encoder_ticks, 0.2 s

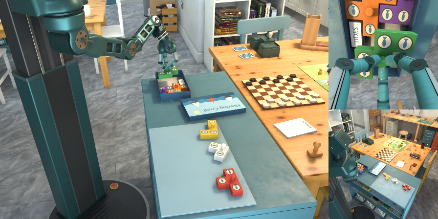R joints -102 59 48 -40 -97 -108, 30 583 109, 0 0 -100, -94 -35 0, 9, tips 0 -14 150, 10 6 150, -11 6 150. Torso joints 561. Base. Camera 972 -588 773, -55 65 -52, 78 62 -5
891,2716,2594,1598,940,825,9,0,-14,150,10,6,150,-11,6,150,561,0,0,2048

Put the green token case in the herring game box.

891,2723,2609,1596,924,812,10,0,7,137,-14,-9,131,13,-9,132,535,0,0,2048
